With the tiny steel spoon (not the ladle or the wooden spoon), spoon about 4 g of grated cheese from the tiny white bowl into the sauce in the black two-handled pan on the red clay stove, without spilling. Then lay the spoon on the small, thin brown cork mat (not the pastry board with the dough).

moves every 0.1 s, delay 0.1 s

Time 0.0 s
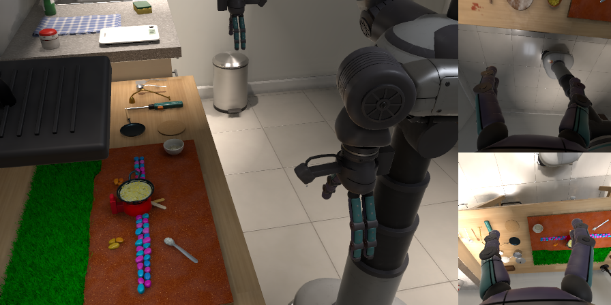C534 R506583490500600500519500402083t500450596i508549597m492549597e557520498 L534584340500600500481500598083t500550596i508451597m492451597e590543343

hold
R500501500 L500501500
R500506500e500506500 L500506500e500506500
R500512500e500513500 L500513500e500513500
R500518500e500519500 L501518500e500519500
R500523500e500521500 L501522500e500522499
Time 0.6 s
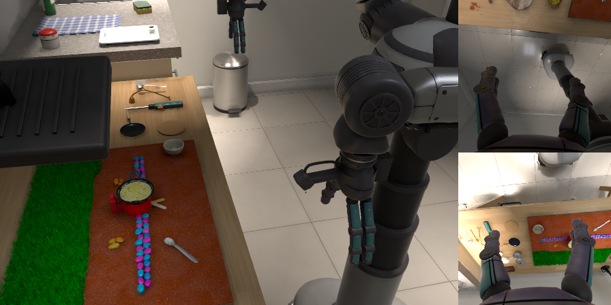C534 R506587490500600500519500402083t500450596i508549597m492549597e557525498 L534588339500600500481500598083t500550596i508451597m492451597e590548343

R501526500e499522500 L500526500e500523499
R501523500e500521500 L500524500e500522500
R500521500e500521500 L500520500e500521500
R500520500e500521500 L500519501e500520500
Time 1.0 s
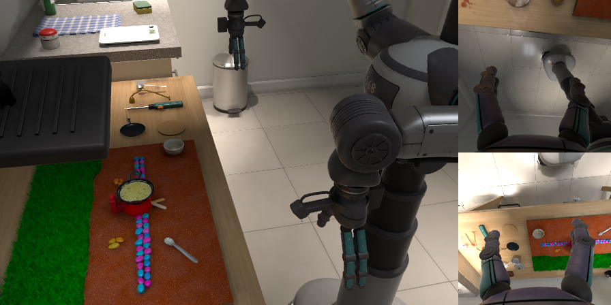C534 R506598490500600500519500402083t500450596i508549597m492549597e557535498 L534598339500600500481500598083t500550596i508451597m492451597e590557343

R500520500e500521500 L500521501e500520500
R500521500e500521500 L500521500e500521500
R500521500e500521500 L500520500e500521500
R501520501e500521500 L501520500e500521500
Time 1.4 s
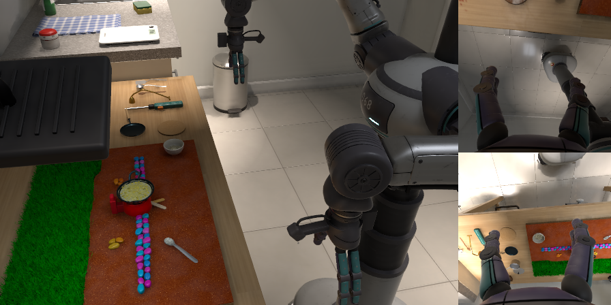C534 R506607490500600500519500402083t500450596i508549597m492549597e557544498 L534607339500600500481500598083t500550596i508451597m492451597e590566343

R501521501e500521500 L501521500e500521500
R500520500e500521500 L500520500e500521500
R500520500e500521500 L500520500e500521500
R500521500e500521500 L500521500e500521500
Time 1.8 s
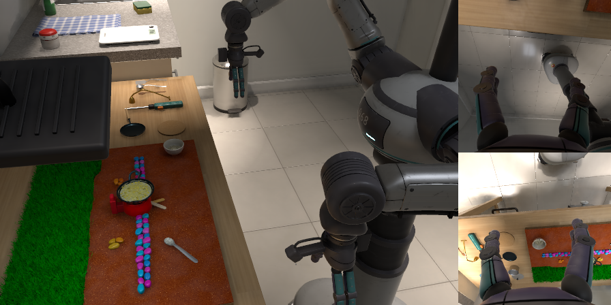C534 R506616490500600500519500402083t500450596i508549597m492549597e557553498 L534616339500600500481500598083t500550596i508451597m492451597e590575343

R500520500e500521500 L500520500e500521500
R500516500e501520500 L500517500e500519501
R500510500e502516500 L500511500e500515501
R501504500
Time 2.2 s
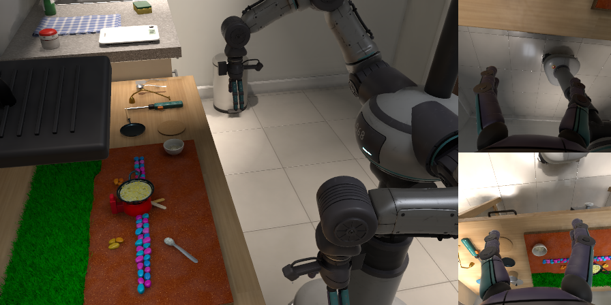C534 R506624490500600500519500402083t500450596i508549597m492549597e557561498 L534625339500600500481500598083t500550596i508451597m492451597e590583343

hold
hold
R500501500
hold
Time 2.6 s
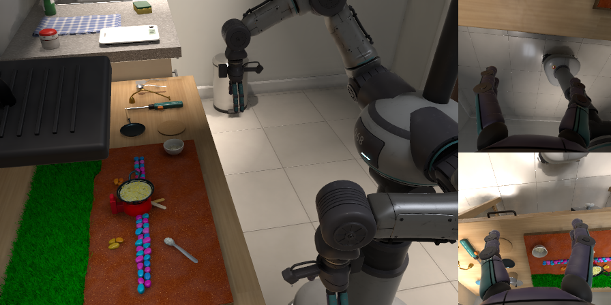C534 R506624490500600500519500402083t500450596i508549597m492549597e557561498 L534625339500600500481500598083t500550596i508451597m492451597e590584343

R500500499500501500500t500502500i500499500m500499500
R498501493498505501500t500505500i500495500m500495500
R496503484496510503500t500508500i500492500m500492500
R494504472493517504500t500510500i500490500m500490500
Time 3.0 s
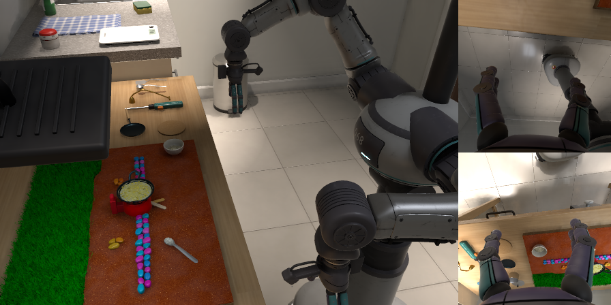C534 R505625487498600497512498401078t500455596i508544597m492544597e557561496 L534625339500600500481500598083t500550596i508451597m492451597e590584343

R492506463490523504500t500510500i500489500m500489500
R490507456487528504500t500508500i500489500m500489500
R489507452485530504500t500507500i500489500m500489500
R489508451483530503500t500505500i500489500m500489500
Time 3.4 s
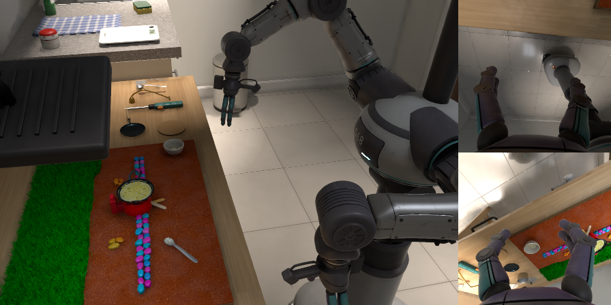C534 R500627468488598482473480406054t500466596i508531597m492531597e554562488 L534625339500600500481500598083t500550596i508451597m492451597e590584343

R489508451482530502500t500505500i500489500m500489500
R488507452482529500500t500506500i500489500m500489500
R488507453482528498500t500508500i500495500m500495500
R488508455482526497500t500508499i500496499m500496499
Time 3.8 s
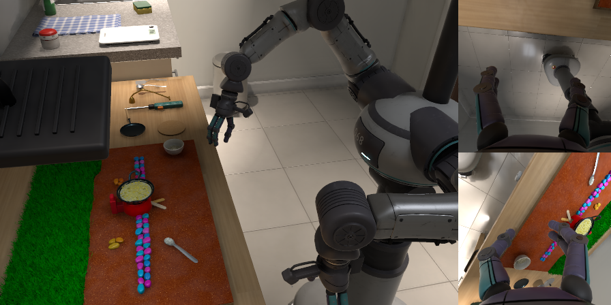C534 R495631447476591465438458434036t500473597i508520597m492520597e551565479 L534625339500600500481500598083t500550596i508451597m492451597e590584343

R488508459482523497500t500509499
R489508463483521497500t500505500
R489509465484519496500t500501500
R489509466485517496500t500508498i500493499m500493499
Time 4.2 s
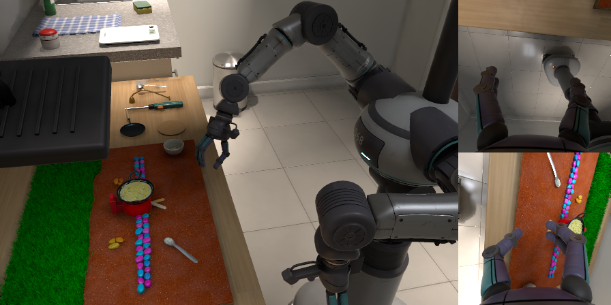C534 R489634430467582453419450470027t500480596i508518596m492518596e546571473 L534625339500600500481500598083t500550596i508451597m492451597e590584343

R489509467485516496500t500502500i500499500m500499500
R489509467484516495500t500506498i500496499m500496499
R488509467483516494500t500498501i500503501m500503501
R488509468483515494500
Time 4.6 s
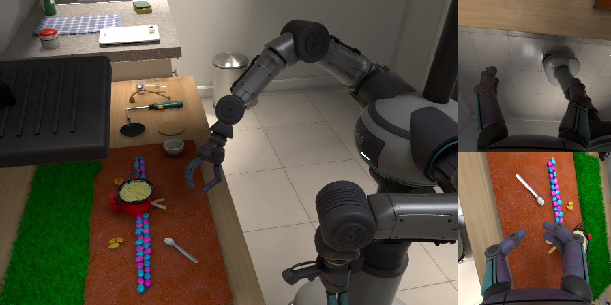C534 R484638416460572444412453502019t500484595i508515596m492515596e541579467 L534625339500600500481500598083t500550596i508451597m492451597e590584343

R489509467483514494500
R489509467483514493500i500501500m500501500
R489509468483513492500
R489508470484512493500
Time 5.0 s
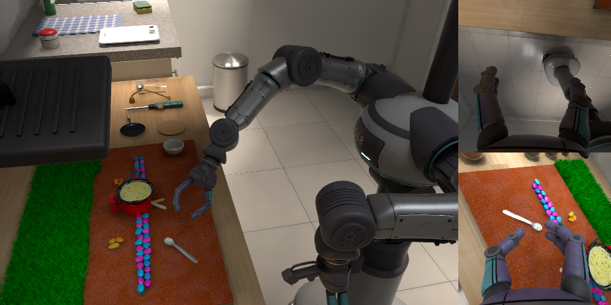C534 R479642401454561436411467531024t500482596i508517597m492517597e538591460 L534625339500600500481500598083t500550596i508451597m492451597e590584343

R490508474486510494500
R493506480489508495500
R496504485492505496500
R498502492495502498500
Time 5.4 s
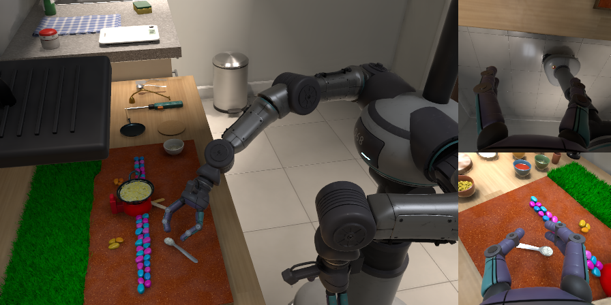C534 R475645392451554431414480546024t500482596i508517597m492517597e538603453 L534625339500600500481500598083t500550596i508451597m492451597e590584343

hold
hold
hold
R501502499500500501500
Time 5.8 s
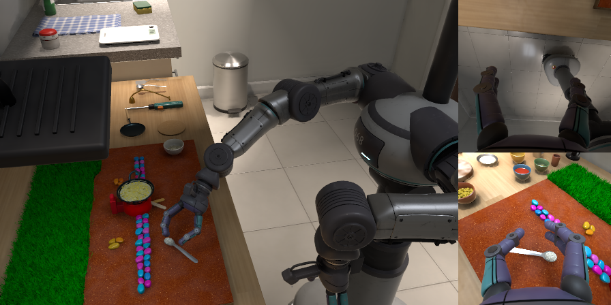C534 R475645391451553431414481547024t500482596i508517597m492517597e538604453 L534625339500600500481500598083t500550596i508451597m492451597e590584343

R502505498499500502500
R504508497498500503500
R505510497498499503500
R504510497498499503500
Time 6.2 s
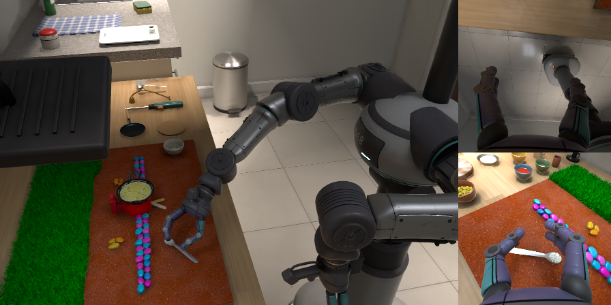C534 R477648390449549429414479547024t500482596i508517597m492517597e537606455 L534625339500600500481500598083t500550596i508451597m492451597e590584343

R502508498
R501506499499500501500
R501504500
hold
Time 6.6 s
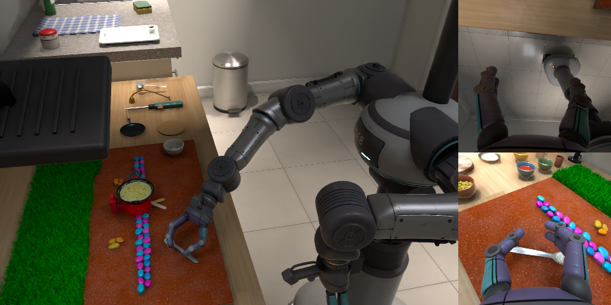C534 R477651390449547428415478547024t500482596i508517597m492517597e536610456 L534625339500600500481500598083t500550596i508451597m492451597e590584343

R500500500
hold
hold
hold
R500502500
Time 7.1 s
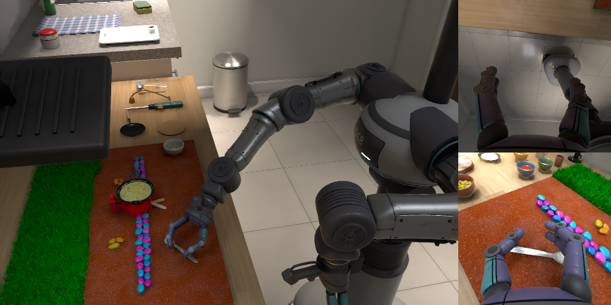C534 R477651390449547428414478547024t500482596i508517597m492517597e536610456 L534625339500600500481500598083t500550596i508451597m492451597e590584343

R500504500
R501505500
R501505500
R500505501
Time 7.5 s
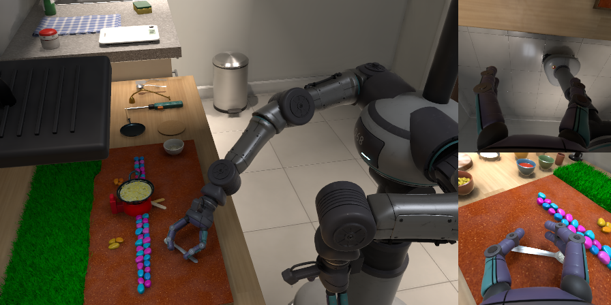C534 R477653390449547428415478547024t500482596i508517597m492517597e536612456 L534625339500600500481500598083t500550596i508451597m492451597e590584343

R500505500
R500505500
R500504500
R500502500
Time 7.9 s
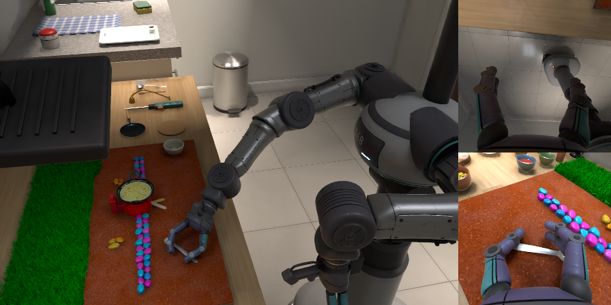C534 R477655390449547428414478547024t500482596i508517597m492517597e537614455 L534625339500600500481500598083t500550596i508451597m492451597e590584343

hold
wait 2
R501500500
R501500500500500499500
hold
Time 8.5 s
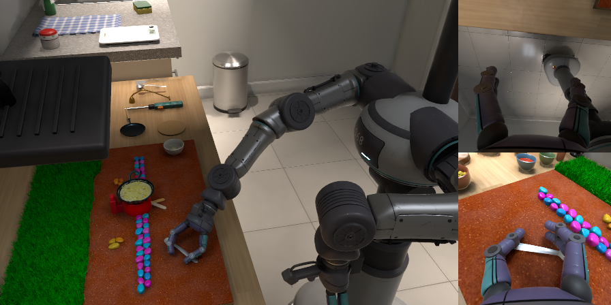C534 R477656389449547428414479547024t500482596i508517597m492517597e537614455 L534625339500600500481500598083t500550596i508451597m492451597e590584343

hold
hold
R500500501
R500500501500500501500
hold
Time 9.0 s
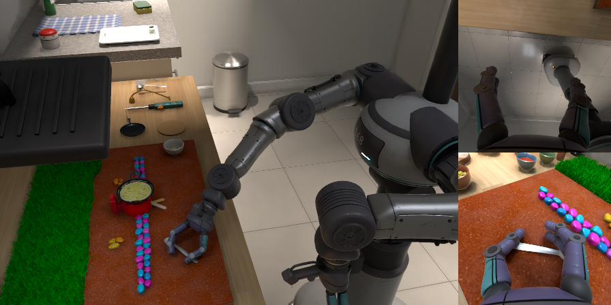C534 R477656390449548428414479547024t500482596i508517597m492517597e537614456 L534625339500600500481500598083t500550596i508451597m492451597e590584343

hold
hold
R500499500e500499500 L501503500e501503500
Re499499500 L501508501e501508500
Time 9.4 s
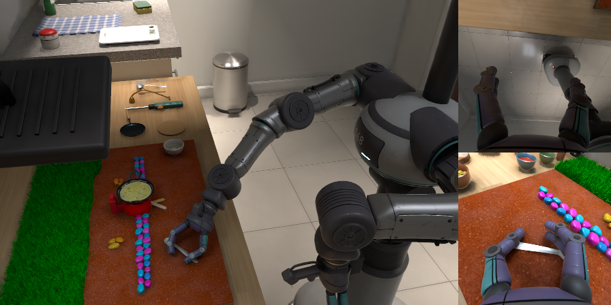C534 R477656390449547428415478547024t500482596i508517597m492517597e537614456 L534625339500600500481500598083t500550596i508451597m492451597e590584343

R500499500e499500501 L500511501e500513500
Re499500502 L500513500e500515500
Re500501501 L500513500e500514500
R500500501e500501500 L500511500e500511500
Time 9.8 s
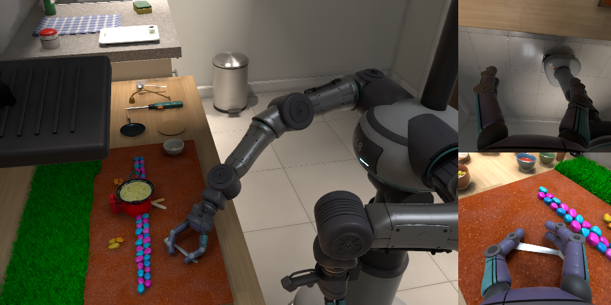C534 R477656390449547428415478547024t500482596i508517597m492517597e536614456 L534631339500600500481500598083t500550596i508451597m492451597e590590343

Re500501500 L500506500e500506500
hold
hold
hold
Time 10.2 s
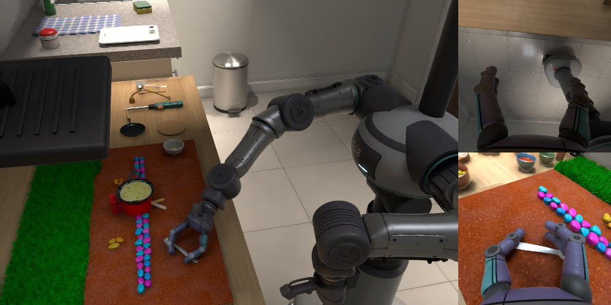C534 R477656390449547428415478547024t500482596i508517597m492517597e536614456 L534633339500600500481500598083t500550596i508451597m492451597e590592343

R499502501501500499500
R497502500503500497500
R500500500500500500500
hold
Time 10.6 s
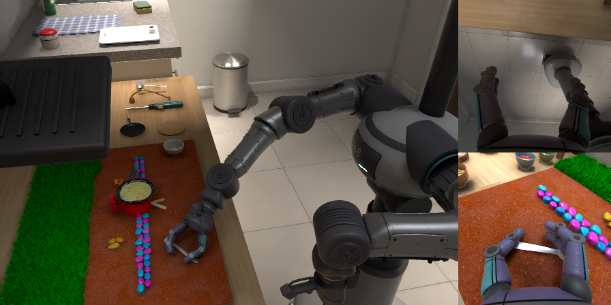C534 R477656390450550429414479546025t500481596i508517597m492517597e537614454 L534633339500600500481500598083t500550596i508451597m492451597e590592343

Rt500501500
hold
hold
hold
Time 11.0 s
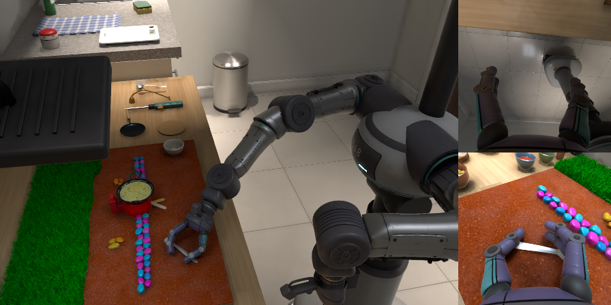C534 R477656390449548429414479547024t500482596i508517597m492517597e537614455 L534633339500600500481500598083t500550596i508451597m492451597e590592343

R501500501502500499500
R501500502504500497500
R500499503507500495500
R500499503508499494500
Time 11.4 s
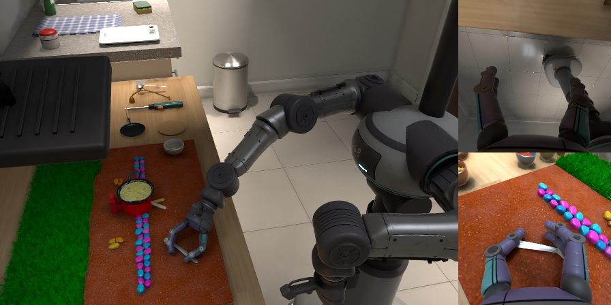C534 R477656391451554431413480546023t500483596i508517597m492517597e539613452 L534633339500600500481500598083t500550596i508451597m492451597e590592343

R501499505508497495500
R503499506507495495500
R503499507506493496500t500499500e497499506
R503499508504492497500e494499509
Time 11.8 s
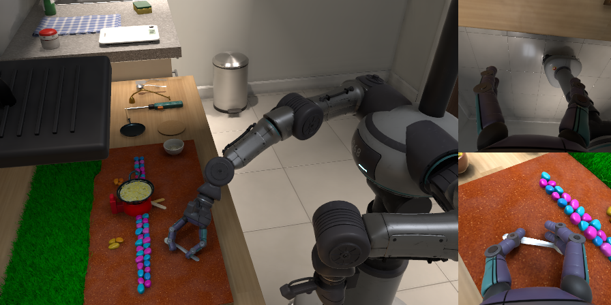C534 R478656393460564434409482538023t500483596i508517597m492517597e540613451 L534633339500600500481500598083t500550596i508451597m492451597e590591343

R503499510504492498500e495496510
R504500511504491498500e496496508
R504500512505490498500
R504499513505491498500
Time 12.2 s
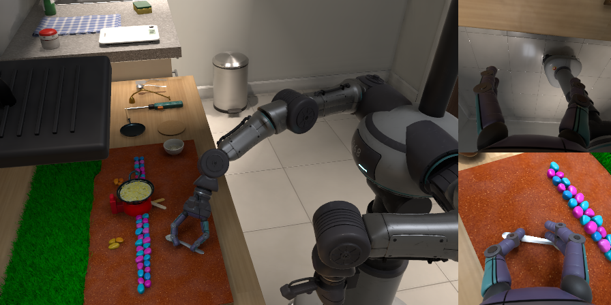C534 R480656397471569434404483524024t500483596i508517597m492517597e538612454 L534633339500600500481500598083t500550596i508451597m492451597e590592343

R503499515506491497500
R503500516506491497500
R502500517507493498500
R502499517507494498500
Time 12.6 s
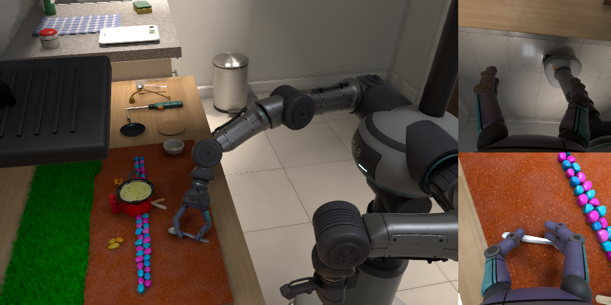C534 R481656404482576438402485511024t500482596i508517597m492517597e536610457 L534633339500600500481500598083t500550596i508451597m492451597e590592343

R502500518507494498500
R501500517508495498500
R501499517508496498500
R501499517508497498500
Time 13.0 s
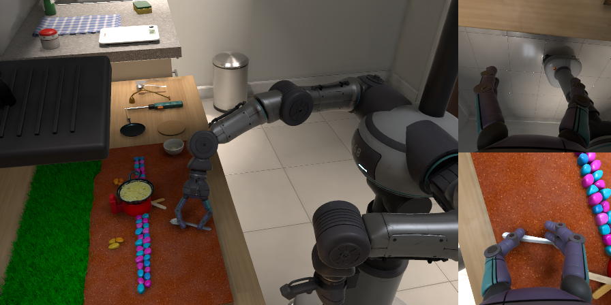C534 R482656412489583446401488502024t500482596i508517597m492517597e536609459 L534633339500600500481500598083t500550596i508451597m492451597e590592343

R500499518508498498500
R500500518507498498500
R500500517506498498500
R500500517506498499500
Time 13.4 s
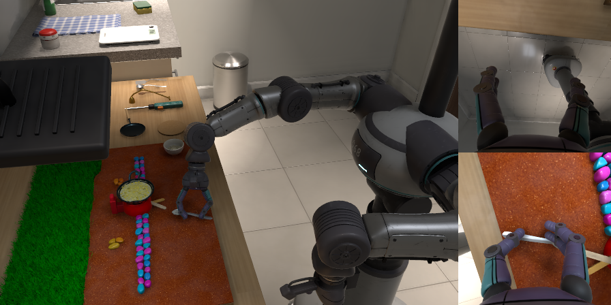C534 R482656419493589455400491498024t500482596i508517597m492517597e535607460 L534633339500600500481500598083t500550596i508451597m492451597e590592343

R500499517
R500499517502499500500
R500500516
R500500515
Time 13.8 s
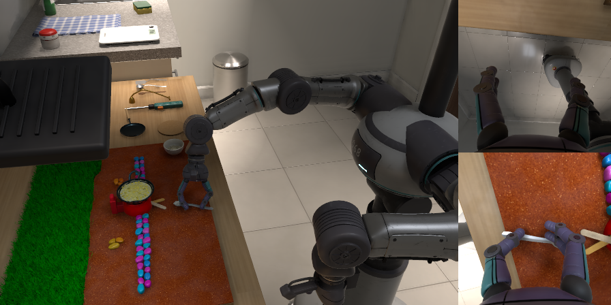C534 R482656427494591458400491496024t500482596i508517597m492517597e535603463 L534633339500600500481500598083t500550596i508451597m492451597e590592343

R500500514500499500500
R499500512
R499499510
R500498507
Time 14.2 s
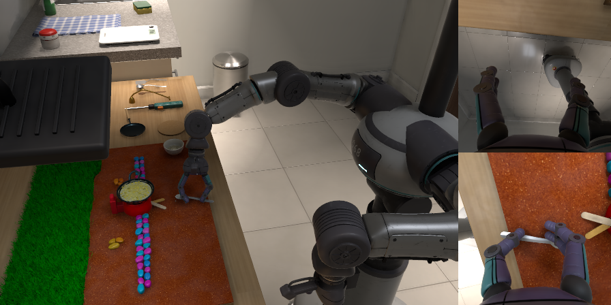C534 R482656432494591458401491495024t500482596i508517597m492517597e535600466 L534633339500600500481500598083t500550596i508451597m492451597e590592343

R500495504500498500500
R500491501500496500500
R500486500500492500500
R501482499500488500500
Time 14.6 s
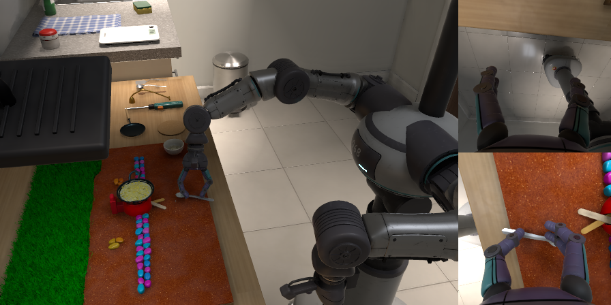C534 R482652433497591458401491488024t500482596i508517597m492517597e535600467 L534633339500600500481500598083t500550596i508451597m492451597e590592343

R501484500500488500500
R501488500500491500500
R501493500500495500500
hold
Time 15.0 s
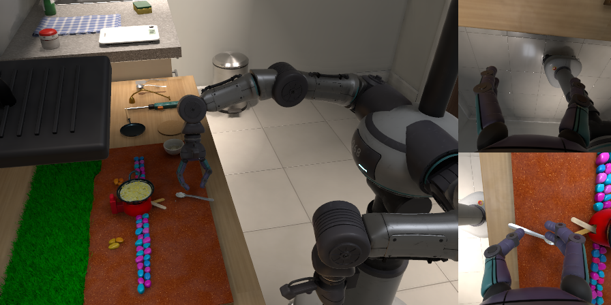C534 R482647433503591458404491475024t500482596i508517597m492517597e534602467 L534633339500600500481500598083t500550596i508451597m492451597e590592343

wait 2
Rt500495502i500505502m500505502
Rt500485503i500515503m500515503
Rt500477502i500525501m500525501
Rt500475499i500526498m500526498
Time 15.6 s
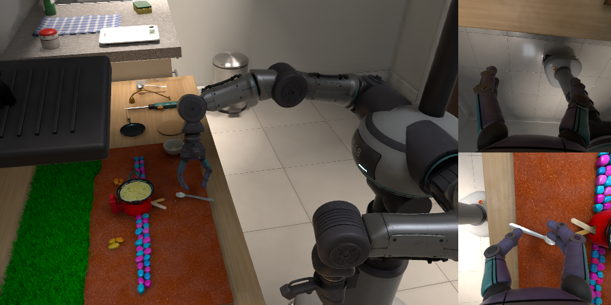C534 R482647433503591458404491475042t500473598i508526599m492526599e534602467 L534633339500600500481500598083t500550596i508451597m492451597e590592343

Rt500481497i500519497m500519497
hold
hold
hold
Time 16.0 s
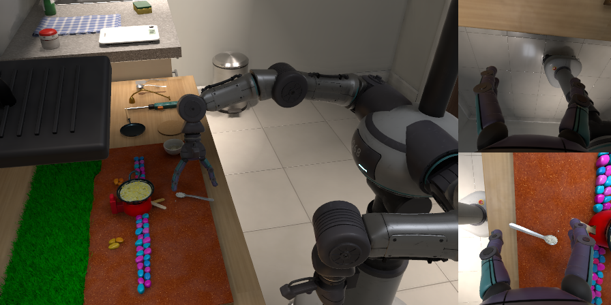C534 R482647433503591458404491475083t500451596i508548597m492548597e534602467 L534633339500600500481500598083t500550596i508451597m492451597e590592343

R500500500500497501500t500501500i500498500m500498500
R501500501501495502500t500505500i500495500m500495500
R501500501503492504500t500508499i500492499m500492499
R501500500504489506500t500510495i500490495m500490495
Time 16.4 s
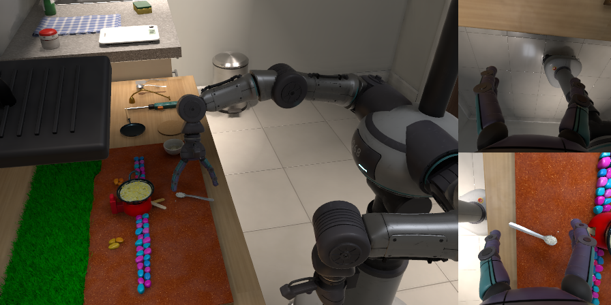C534 R482647433503591459405490470080t500454596i508545597m492545597e534602467 L534633339500600500481500598083t500550596i508451597m492451597e590592343

R501501500505487507500t500510492i500490492m500490492
R501501501506485507500t500509491i500489490m500489490
R501501501506485507500t500508491i500490491m500490491
R501501501505485506500t500509495i500490495m500490495
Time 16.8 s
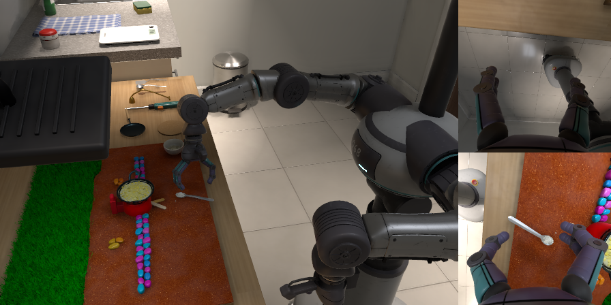C534 R483648433501594467415484450053t500467588i508531589m492531589e535602465 L534633339500600500481500598083t500550596i508451597m492451597e590592343

R501501501505485506500t500510497i500490497m500490497
R501502501506484506500t500509499i500490499m500490499
R501502500506484506500t500508500i500490500m500490500
R501502500506485505500t500507500i500495500m500495500
